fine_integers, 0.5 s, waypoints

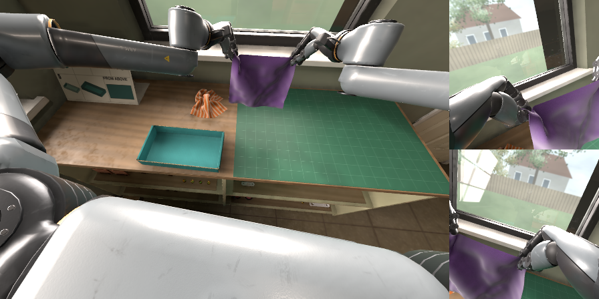R 658 -128 1134, 31 43 -85, 94 0 34, 0, tips 15 39 125, 24 52 125, 6 52 126, -13 48 121. L 662 76 1130, 31 -42 -85, -94 0 -34, 0, tips 15 -38 124, 24 -49 125, 6 -50 125, -13 -47 121. Base. Head 10 60. Camera 116 11 1414, 49 9 -87, 17 -98 0
65811,-12845,113354,-20074,-21761,-8390,0,1538,3904,12536,2386,5154,12513,560,5212,12642,-1265,4803,12118,66155,7582,112997,20187,-21716,8257,0,1457,-3848,12398,2366,-4930,12455,560,-5026,12478,-1258,-4724,12090,0,0,0,1747,10481

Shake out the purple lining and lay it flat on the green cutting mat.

65789,-12708,113367,-20078,-21768,-8385,0,1837,6194,11758,2284,4188,12108,560,4413,12264,-1321,4917,12112,66076,7766,113035,20183,-21724,8257,0,1810,-5559,11812,2276,-3985,12076,560,-4543,12242,-1221,-4721,12090,-1279,-175,2885,1722,10464
